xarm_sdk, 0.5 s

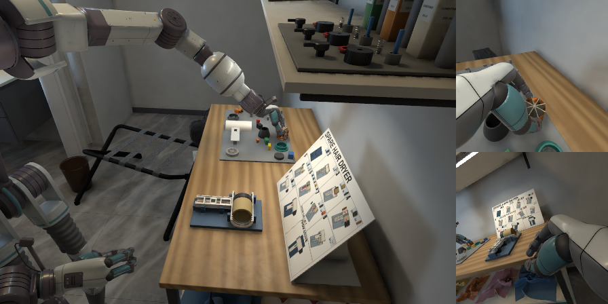R 383 3 67, 8 86 -50, 97 5 25, 6, tips 22 45 153, 30 71 155, 6 71 154. L 611 890 62, 56 6 -83, 11 -99 0, 33, tips 21 -21 153, 22 -94 155, 9 -54 93. Base. Camera 817 -338 728, -31 77 -56, 92 38 2
right.set_servo_cartesian([383.4, 3.5, 66.9, 153.5, -56.2, 115.6])
right.set_gripper_position(43)
right.move_thumb(21.6, 44.7, 153.2)
right.move_index(29.8, 71.2, 154.7)
right.move_middle(5.8, 71.0, 154.3)
left.set_servo_cartesian([611.4, 889.8, 61.6, -180.0, -34.1, 6.5])
left.set_gripper_position(236)
left.move_thumb(21.2, -20.6, 153.4)
left.move_index(21.6, -93.5, 154.7)
left.move_middle(8.6, -54.4, 92.6)
base.move(0.0, 0.0, 0.0)

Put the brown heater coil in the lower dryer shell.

right.set_servo_cartesian([383.4, 3.5, 66.9, 153.4, -56.2, 115.8])
right.set_gripper_position(45)
right.move_thumb(21.7, 45.2, 152.6)
right.move_index(29.8, 71.5, 154.8)
right.move_middle(5.8, 71.3, 154.6)
left.set_servo_cartesian([611.4, 889.7, 67.5, -180.0, -34.1, 6.5])
left.set_gripper_position(111)
left.move_thumb(22.6, -31.7, 152.0)
left.move_index(23.0, -83.2, 153.3)
left.move_middle(8.6, -53.7, 85.0)
base.move(0.0, -0.1, 0.0)
